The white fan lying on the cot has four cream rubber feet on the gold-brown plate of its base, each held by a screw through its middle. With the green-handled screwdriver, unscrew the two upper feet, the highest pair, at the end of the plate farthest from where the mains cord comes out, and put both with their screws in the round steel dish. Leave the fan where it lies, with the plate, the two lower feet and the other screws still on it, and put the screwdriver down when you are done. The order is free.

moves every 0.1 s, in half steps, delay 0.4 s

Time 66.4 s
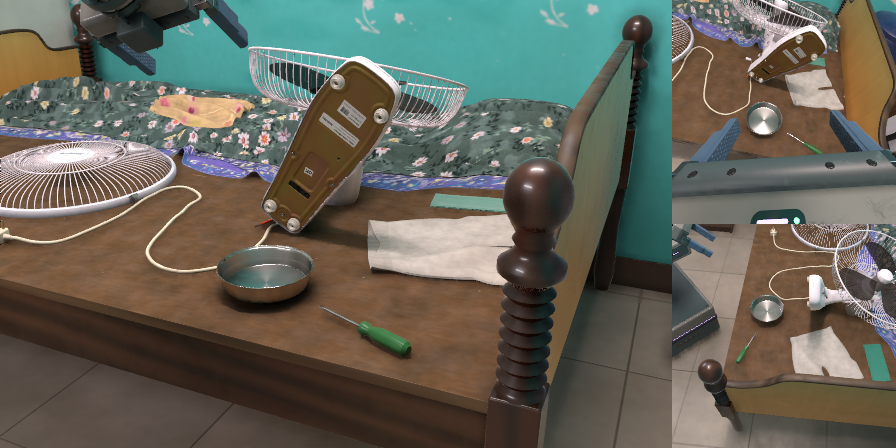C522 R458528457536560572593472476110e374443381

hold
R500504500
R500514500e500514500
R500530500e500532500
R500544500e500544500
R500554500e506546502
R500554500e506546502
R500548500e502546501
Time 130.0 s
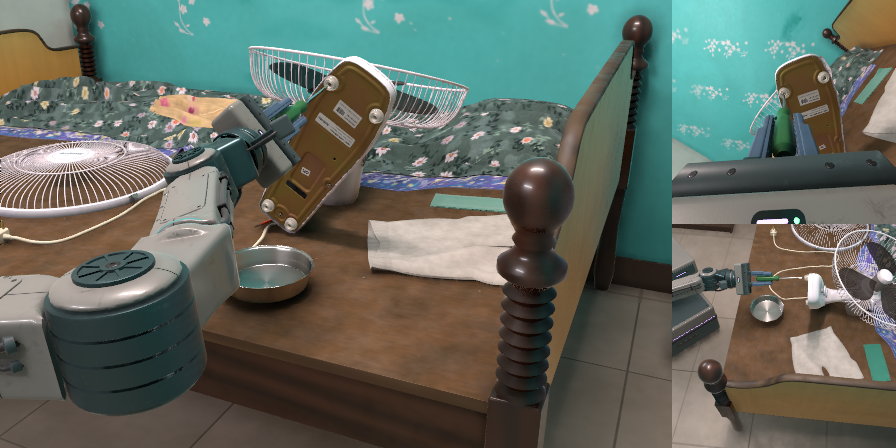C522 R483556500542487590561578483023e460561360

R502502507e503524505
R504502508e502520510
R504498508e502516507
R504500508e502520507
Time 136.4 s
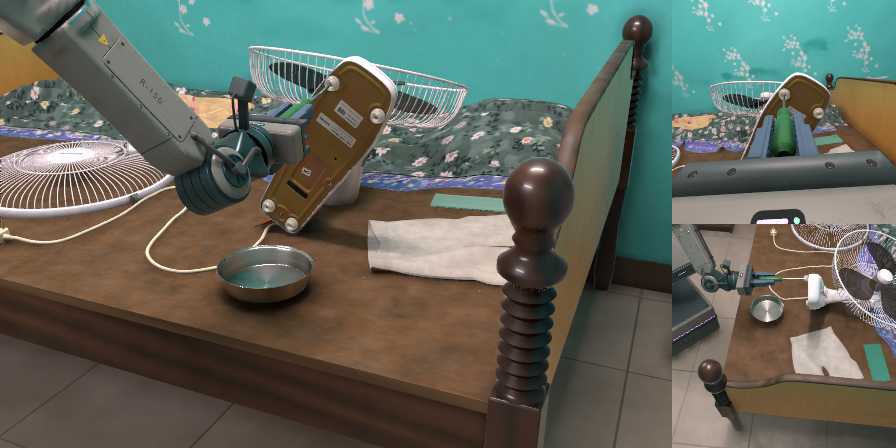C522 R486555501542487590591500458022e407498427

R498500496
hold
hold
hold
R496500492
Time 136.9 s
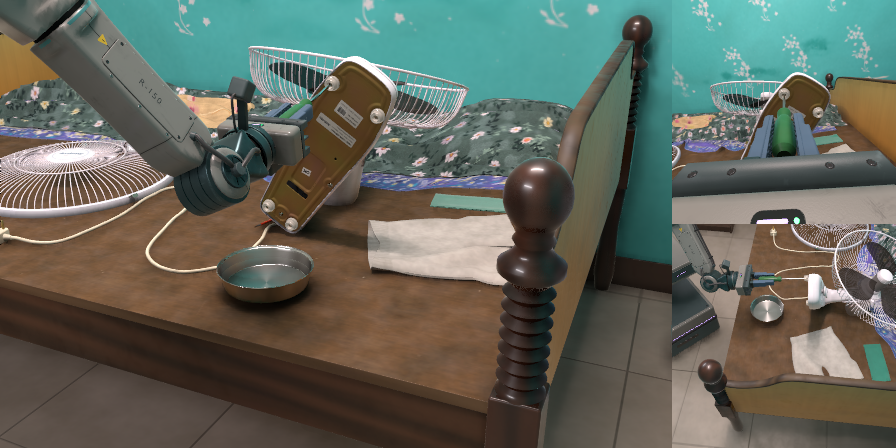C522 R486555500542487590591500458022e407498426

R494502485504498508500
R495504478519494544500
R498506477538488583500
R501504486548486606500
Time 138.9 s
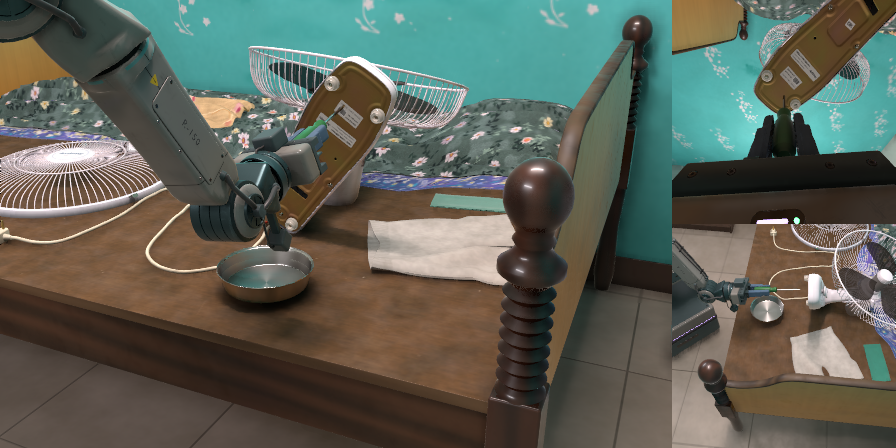C522 R491562494542487590411516544022e429502403

R514508496550482610500
R514510496551482608500
R511508496551482608500
R511506496551484611500
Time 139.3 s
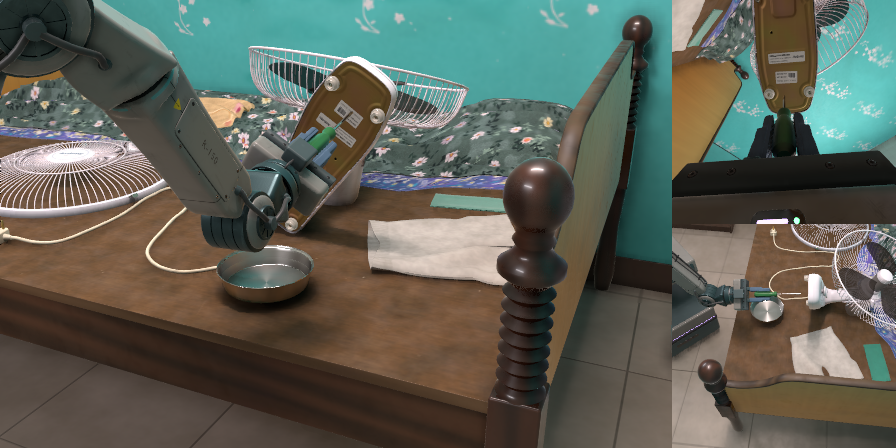C522 R494565494542487590427436525022e437506394

R512506494551484611500
R510506498551484608500e532554448
R511504499551482608500e532560448
R507502501551482608500
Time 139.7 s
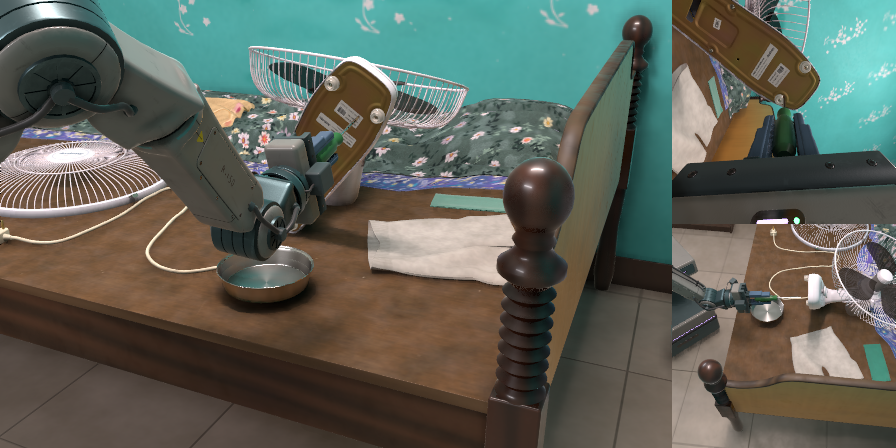C522 R496567493541487590493401489022e444514384

R508502499553482610500
R506502499553484610500
R507500501551484608500
R504500501551482608500
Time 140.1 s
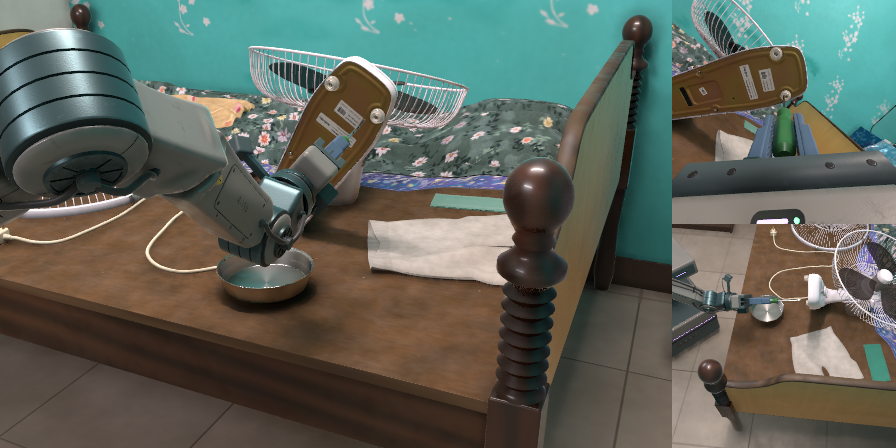C522 R498568493542487590564434461022e451525373

R504502501551482608500
R504502501550484610500e513638464
R503502503549484604500
R503502503540488581500e501634493
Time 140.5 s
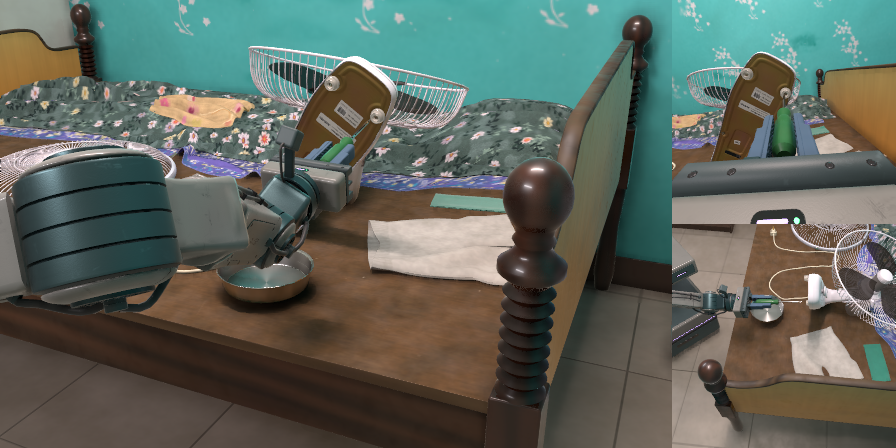C522 R499568494542486590591513460022e457541363

R503500503527492553500e496594502
R500500503513496526500
hold
hold
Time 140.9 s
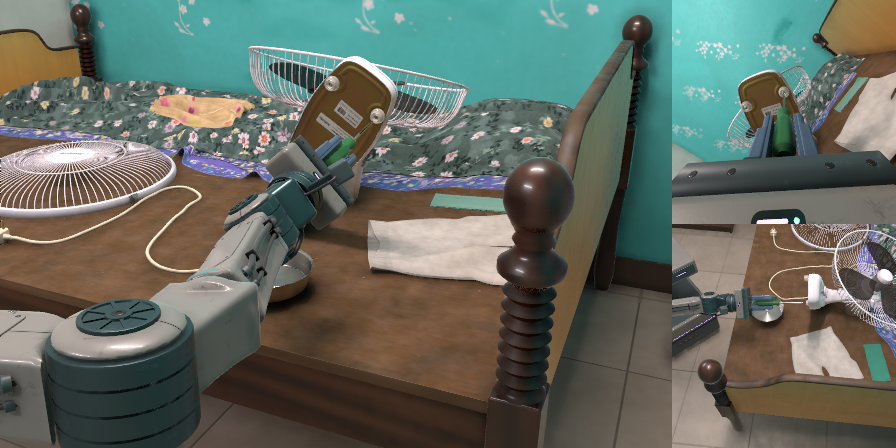C522 R500568494542487590552585488022e460574355

hold
hold
R504498508e501508508
R507496516e503506518
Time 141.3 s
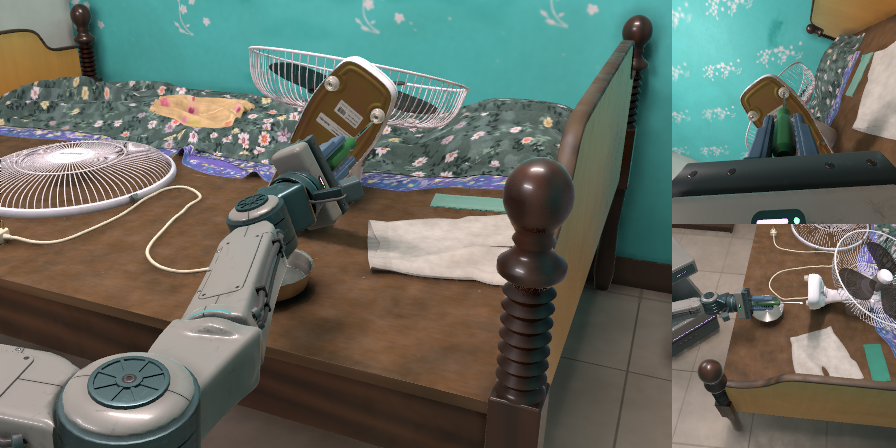C522 R500568495542486590542591494022e459580356

R509498518e503506518
R506496512e501510514
R504498511498502496500e501508511
R502498510494502488500e501506511
R499498507486504470500e501504508
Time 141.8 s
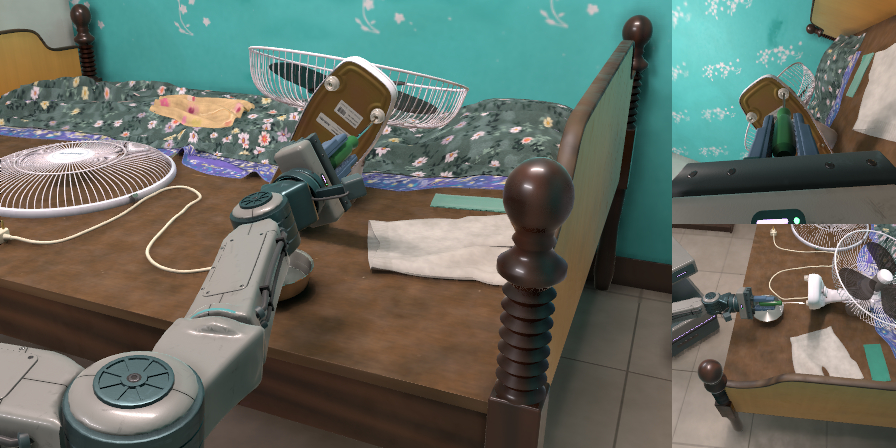C522 R501568497542486590542590494022e459581357

R497498507475508451500
R492496506462512423500
R492496506453514400500
R492494506446514386500
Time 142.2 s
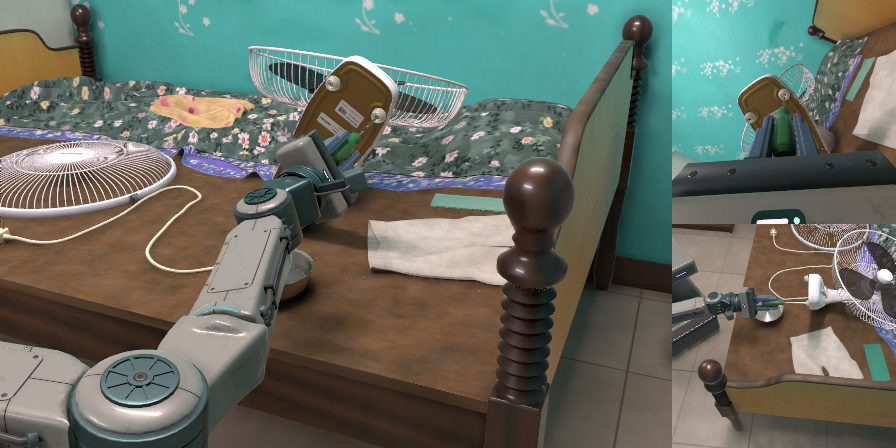C522 R502567498542486590547588491022e460582360

R492494506444514382500
R492494506444514382500
R492494504445512383500
R493496505445512383500
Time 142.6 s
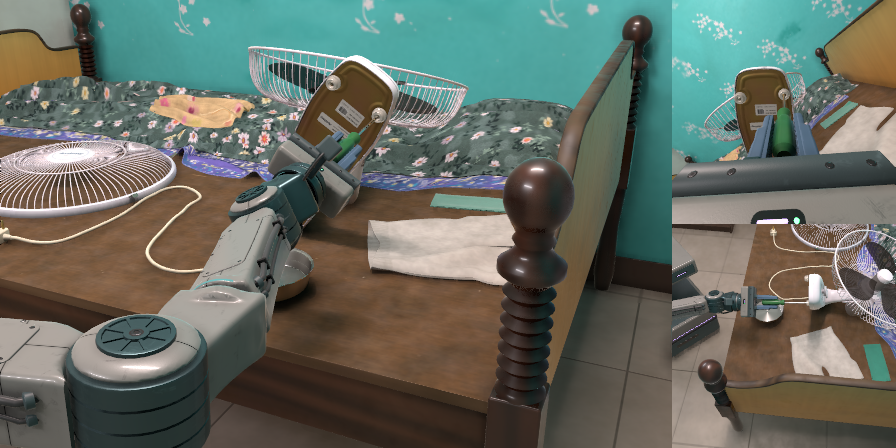C522 R501567499544487589583544466022e461574360

R493496505444514382500
R494496508444514382500
R492498506444514382500e467396563
R495500506445514383500e463406568
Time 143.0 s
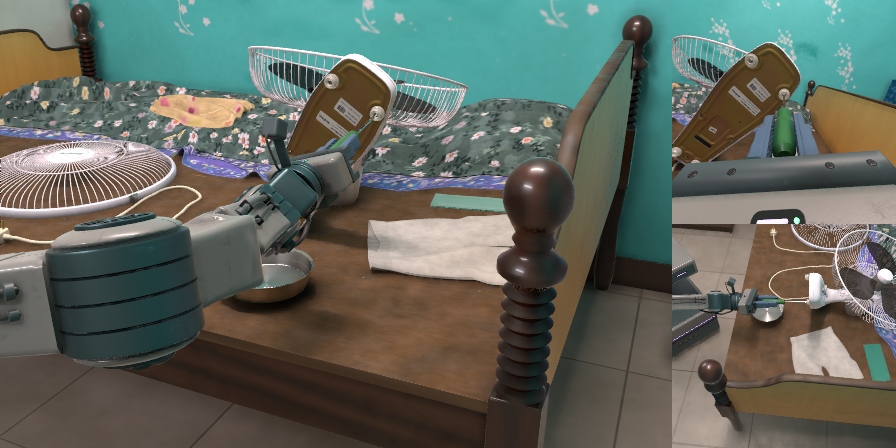C522 R501567499543487589579458456022e460554363

R495498506445514383500
R498498506443514384500
R499498504444514382500
R499498504445516383500
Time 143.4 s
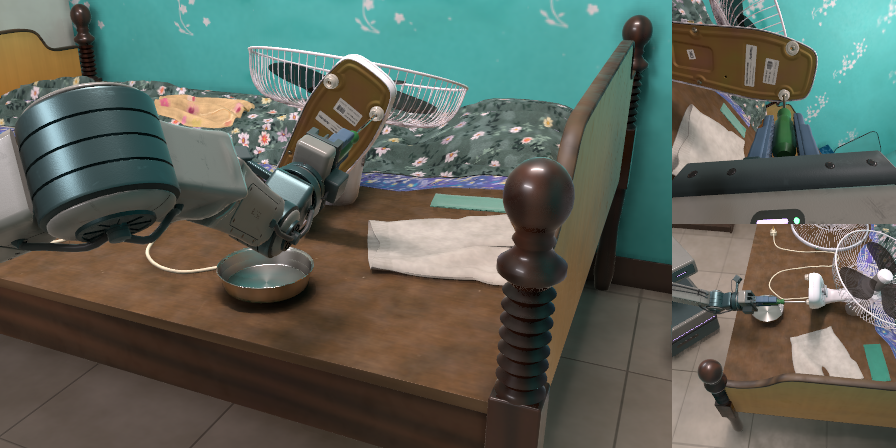C522 R501567498543486589515404478023e455533373

R499498504447516382500
R499496504447516382500
R500496503447514382500
R500496503447514382500
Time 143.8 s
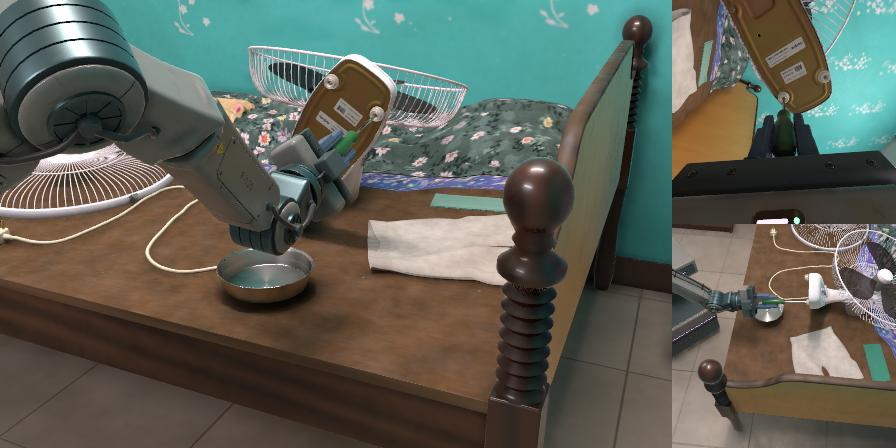C522 R501568499542487590440422517022e448520385

R499496502447514382500
R497496503447514382500
R497498503447514382500
R498498506447514382500
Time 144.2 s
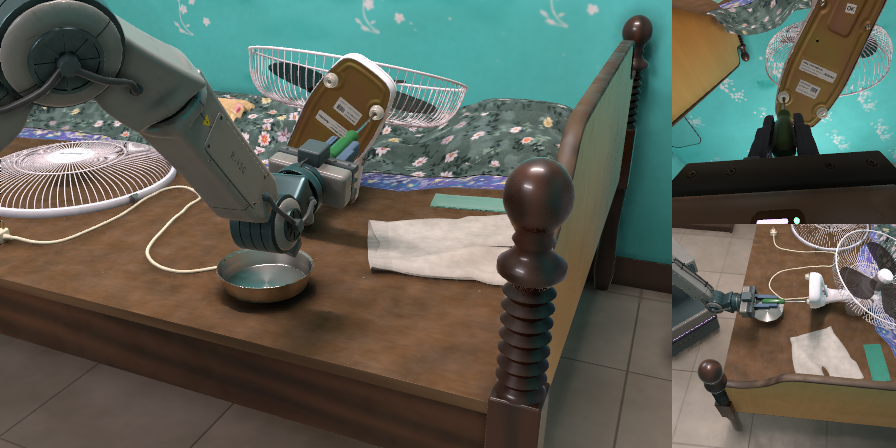C522 R502568498543488589410498543022e441513396

R498498506447514382500
R498498506444514382500
R496498505443514384500
R497498507443514384500
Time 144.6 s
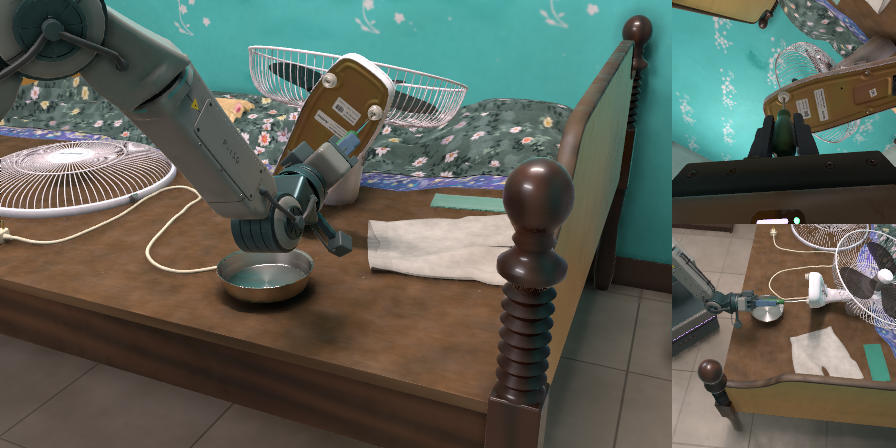C522 R503567497544487589447576537022e436510405

R497500507444512382500
R498498506445514383500
R500494503448516383500
R499492502449516382500
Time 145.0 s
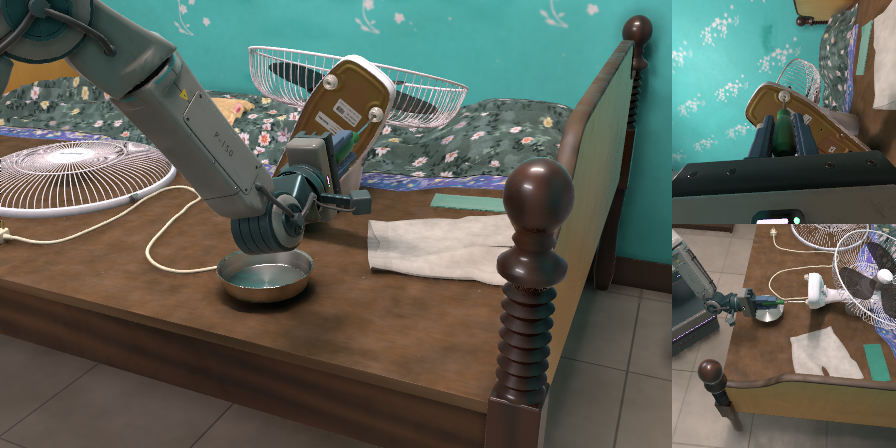C522 R503567497544486589524597503022e431509414

R499494502453514387500
R497494503471508425500
hold
R499496502499498492500
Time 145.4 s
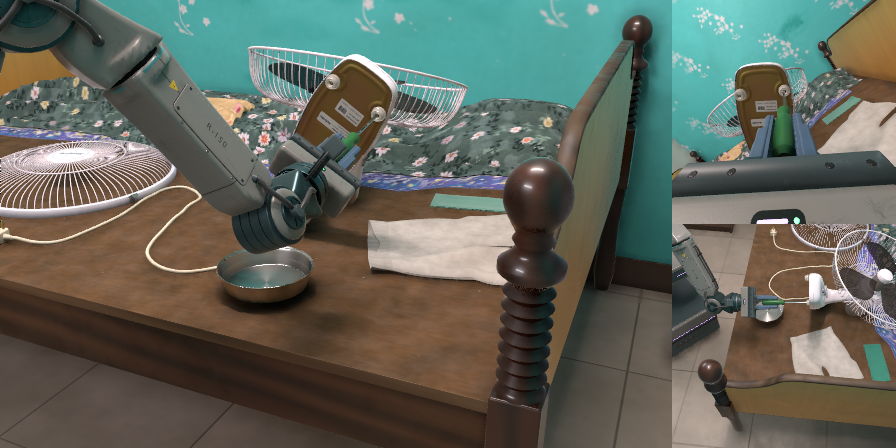C522 R503567498543488590583546467020e425509423

hold
hold
hold
R500500500
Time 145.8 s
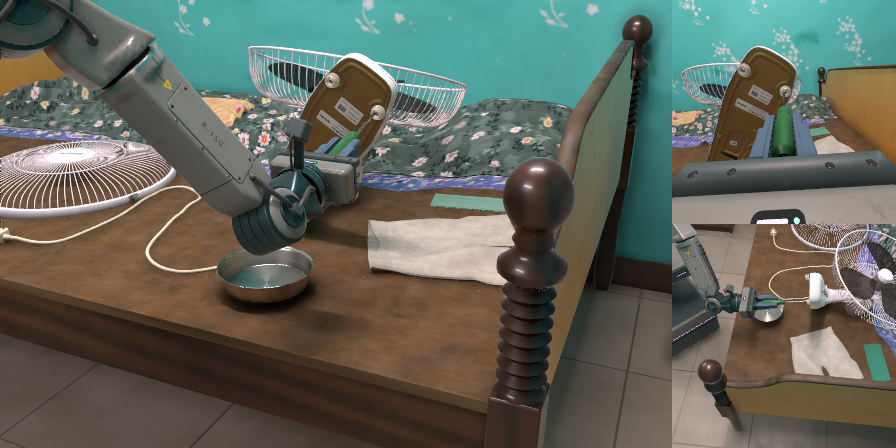C522 R503567497543487590590501457020e421510429

R503506497
R502508491
R500506490
R496506486
R494506485
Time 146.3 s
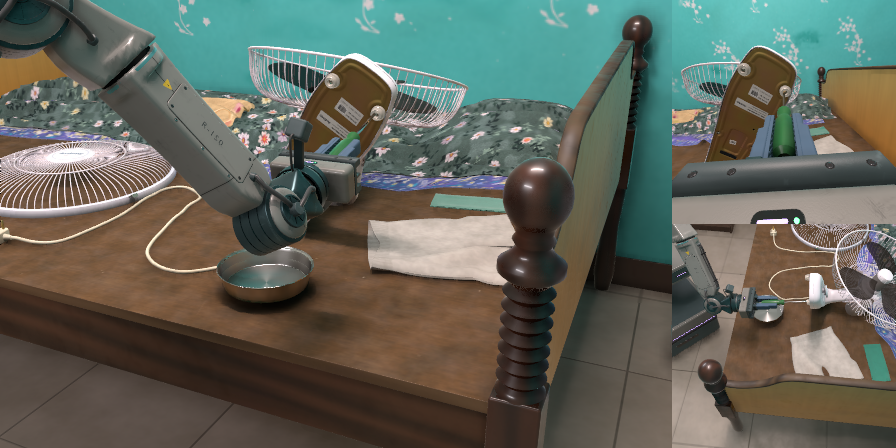C522 R503567497542488590590500457020e422511429

R494502488
hold
hold
hold
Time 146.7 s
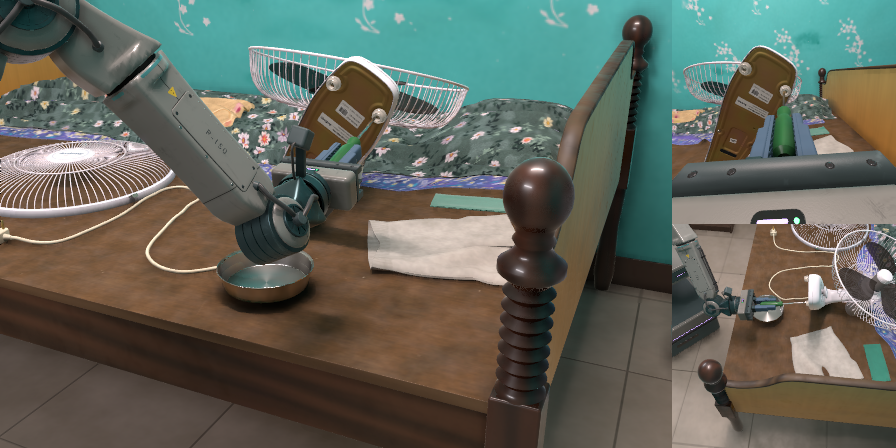C522 R503569495541486590591500458020e423511428

R503494497515492545500
R505490494529486591500
R506488492540482612500
R501496498544482611500
R500498500548482609500
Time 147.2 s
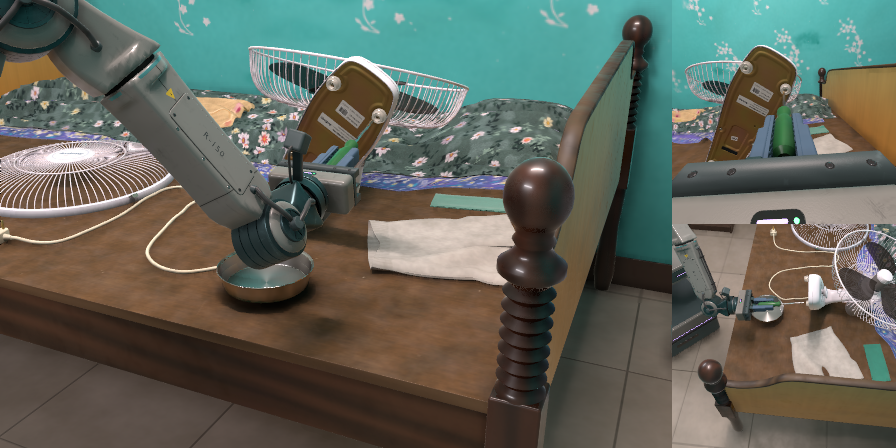C522 R502569494541487590591502458020e423510427

R498498499550484610500
R498500499550484610500
R497500500550484610500
R500500500550484610500
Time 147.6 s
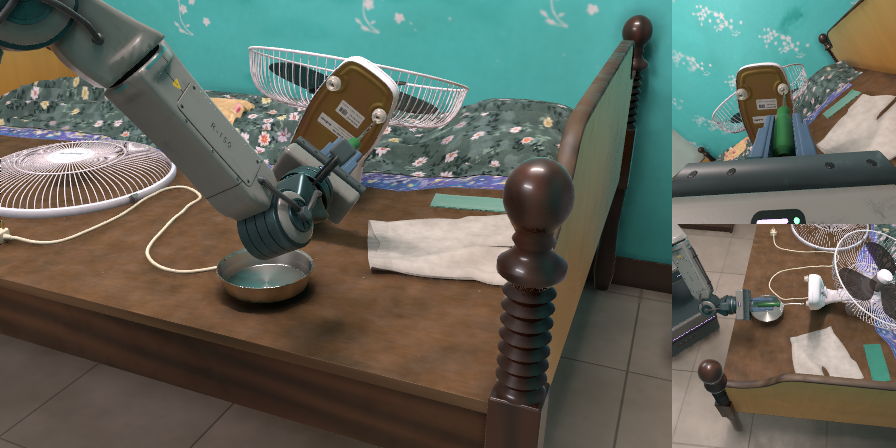C522 R503568493539490592571566477020e426508419

R500500500550484610500
R498500499550482610500
R497500500550482610500
R497500500551484608500
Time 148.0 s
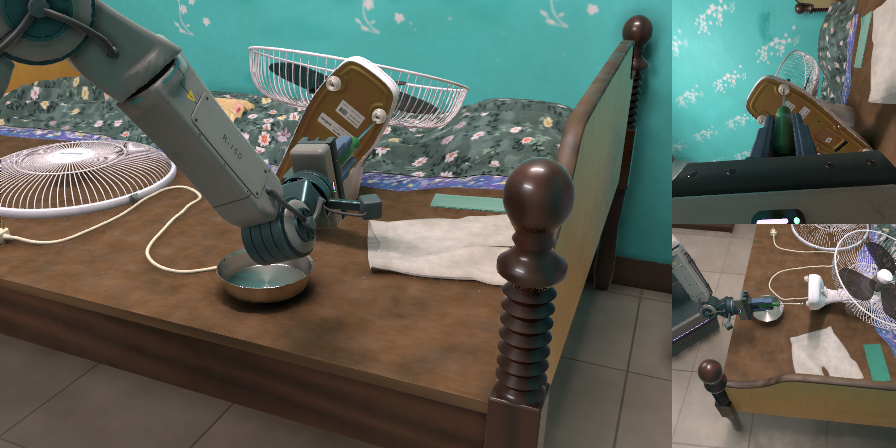C522 R503568493537486592504599513020e432509412

R499500502549484607500
R500500500548482609500
R500498500550482610500
R498498499550484610500
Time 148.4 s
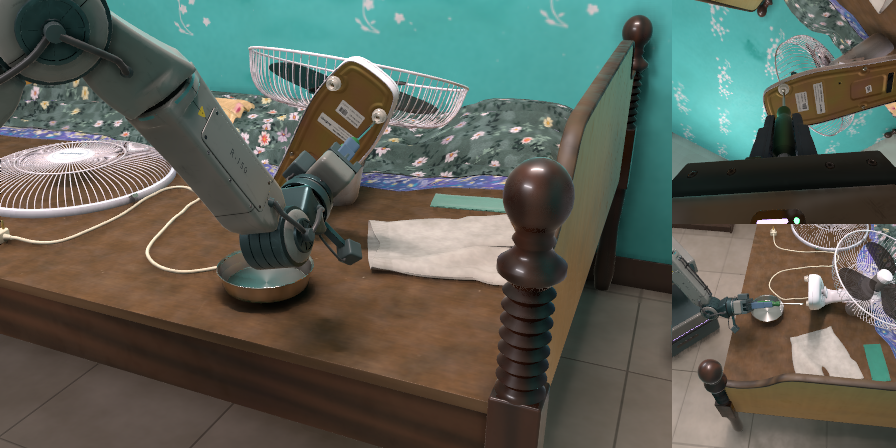C522 R502568493538483591434564540020e437511404

R498500499551484608500
R498498499551482608500
R500498500551482608500
R499498502551482608500
